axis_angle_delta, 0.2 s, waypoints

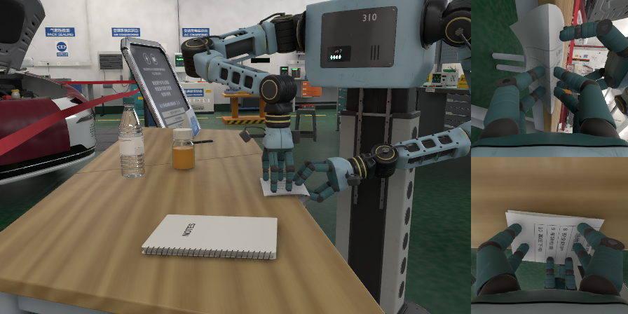R 342 -90 19, 0 0 -100, -72 -69 0, 82, tips 18 -49 131, 19 49 131, -19 48 132, -19 -43 132. L 285 -59 0, 65 -71 -26, 17 -19 97, 9, tips 18 11 130, 19 -14 131, -19 -14 131, -19 13 130. Camera 1150 407 276, -77 -60 -20, -61 79 -1

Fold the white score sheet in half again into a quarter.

right position: 0.6 -1.1 5.1; rotation: -0.01 0.02 -1.00 2.0; gripper: 9.2; thumb: 0.0 -0.5 0.0; index: 0.0 0.5 -0.1; middle: 0.0 0.9 -0.1; ring: 0.0 -0.8 0.0
left position: 0.2 -0.2 -0.1; rotation: 0.17 0.18 0.97 0.1; gripper: 0.0; thumb: 0.0 -1.2 -0.5; index: 0.0 2.2 -1.0; middle: 0.0 2.1 -1.0; ring: 0.0 -2.0 -0.9
